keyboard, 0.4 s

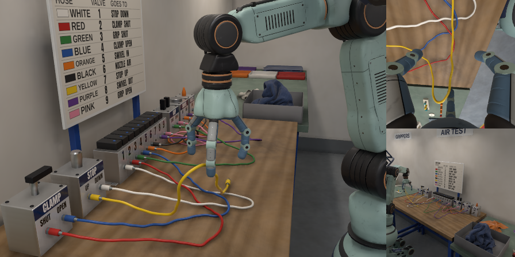R 45 282 687, 0 100 -1, 75 0 -66, 117, tips 0 -67 146, 52 30 146, -62 36 145. Base. Camera 461, 0 30 95, 100 1 0

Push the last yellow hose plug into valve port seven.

> z8 middle -7 4 -1
